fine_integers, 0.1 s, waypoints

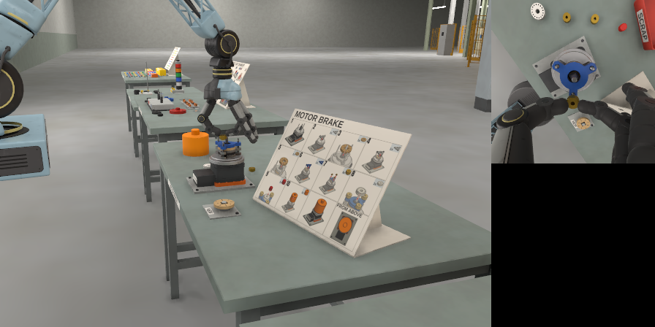R 680 150 177, 0 0 -100, 80 -60 0, 14, tips 0 -20 159, 30 95 176, 0 18 161, -30 103 174. Base. Camera 186 -1097 472, 40 87 -28, 91 -42 0
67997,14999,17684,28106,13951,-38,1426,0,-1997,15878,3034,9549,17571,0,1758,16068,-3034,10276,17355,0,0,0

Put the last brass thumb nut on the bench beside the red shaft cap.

74867,17665,20939,25031,18915,-12,8,0,-324,14707,3034,9506,17590,0,-1016,14200,-3034,10786,17002,-4,0,1
